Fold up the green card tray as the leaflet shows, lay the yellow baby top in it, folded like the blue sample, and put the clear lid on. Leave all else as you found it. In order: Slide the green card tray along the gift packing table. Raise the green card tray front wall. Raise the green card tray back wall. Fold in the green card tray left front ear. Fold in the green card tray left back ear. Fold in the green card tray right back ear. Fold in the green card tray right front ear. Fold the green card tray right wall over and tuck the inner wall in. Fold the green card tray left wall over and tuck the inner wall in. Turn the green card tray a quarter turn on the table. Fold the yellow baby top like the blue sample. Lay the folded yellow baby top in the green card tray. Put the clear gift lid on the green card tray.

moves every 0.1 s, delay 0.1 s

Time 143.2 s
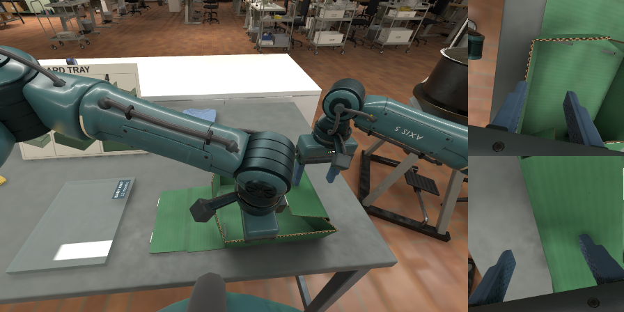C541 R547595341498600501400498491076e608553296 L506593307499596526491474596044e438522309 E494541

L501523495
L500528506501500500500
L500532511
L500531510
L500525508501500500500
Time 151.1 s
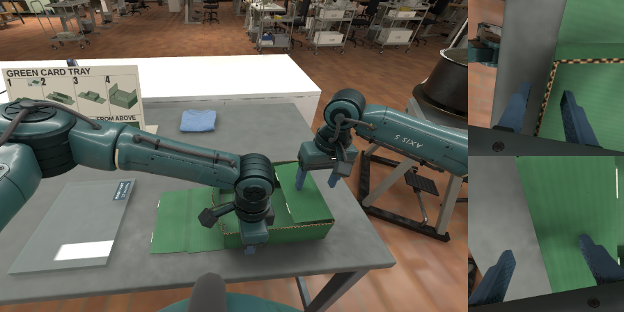C541 R550600342499600501400499491076e609555295 L506614311502600500491500600037e434539310 E494541

L499478500
L500468499
L501464499
L501465501
L500473507500500497500
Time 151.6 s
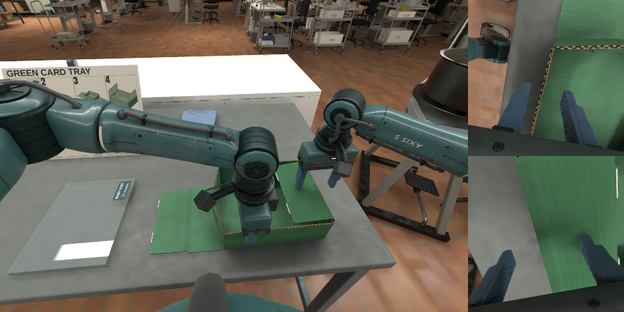C541 R550600342499600501400499491076e609555295 L506600311502600500491500600037e432533310 E494541

L499485518501500492500e482495497
L499495526501500488500
L499500531501500486500
L498501532501500486500
L497501532502500486500
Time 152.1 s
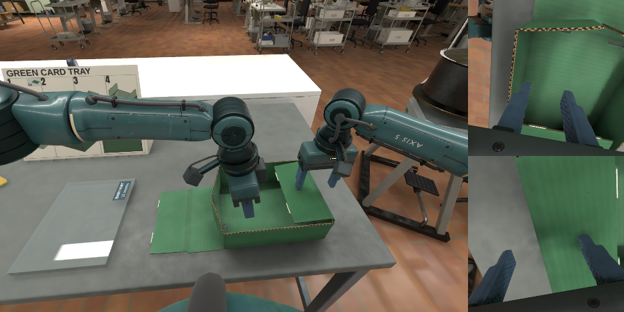C541 R550600342499600501400499491076e609555295 L505594322520598501491501600037e424532308 E494541

L497500532502500486500
L497500533502499486500
L498500530502499487500
L499499523501500490500e492509497
L499499513501500494500
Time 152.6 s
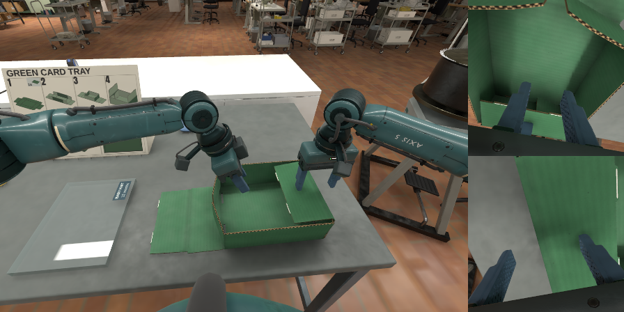C541 R550599342499600501400499491076e609555295 L504594340545589504490501600037e414542305 E494541

hold
L500500501
hold
hold
L498501507
L495501514
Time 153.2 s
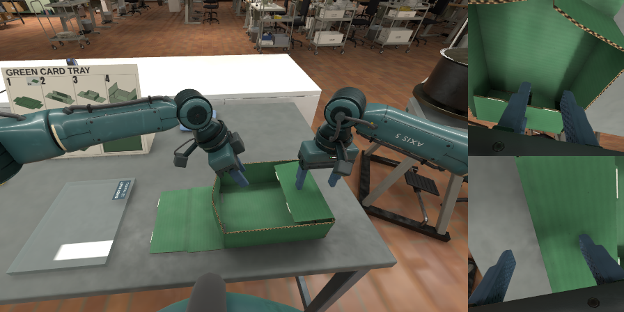C541 R550599342499600501400499491076e609554295 L504593342547588505490500600037e413542305 E494541

L492501523499500501500
L490501528499500502500
L490503529500500502500
L493506528500500502500
L501515519
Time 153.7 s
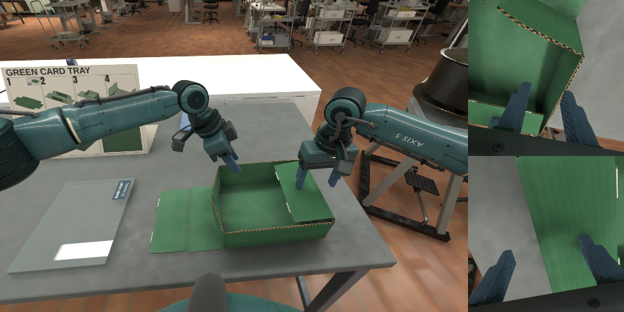C541 R550599342499600501400499491076e609554295 L499595356544590503490501600037e418543307 E494541

L508524510e515509503
L511531504e514512502
L513531503501500500500e513514500
L511527501
L508518501
